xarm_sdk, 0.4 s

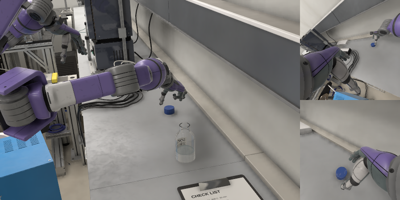R 710 -325 77, 17 33 -93, 88 -48 -1, 81, tips 15 -1 124, 24 94 126, 6 94 125, -10 40 66. L 414 -74 336, 0 0 -100, -100 0 0, 96, tips 15 12 123, 21 -106 124, 4 -106 125, -13 -107 122. Camera -460 -999 687, 76 51 -41, 53 -84 -6
right.set_servo_cartesian([709.7, -325.4, 76.6, -179.1, -21.8, 60.8])
right.set_gripper_position(715)
right.move_thumb(15.0, -1.4, 124.1)
right.move_index(23.5, 94.4, 125.6)
right.move_middle(5.8, 94.2, 125.3)
right.move_ring(-10.1, 40.2, 66.1)
left.set_servo_cartesian([414.3, -74.0, 335.7, -180.0, 0.0, -89.8])
left.set_gripper_position(850)
left.move_thumb(15.0, 12.0, 123.1)
left.move_index(21.1, -105.6, 124.2)
left.move_middle(4.0, -106.2, 125.3)
left.move_ring(-12.5, -106.9, 121.5)

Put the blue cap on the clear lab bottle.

right.set_servo_cartesian([719.5, -322.6, 71.8, -179.9, -21.9, 60.8])
right.move_thumb(15.1, -1.2, 124.5)
right.move_index(23.5, 94.5, 125.6)
right.move_middle(5.8, 94.4, 125.3)
right.move_ring(-10.0, 39.9, 66.3)
left.set_servo_cartesian([413.7, -74.2, 336.0, -180.0, 0.0, -89.9])
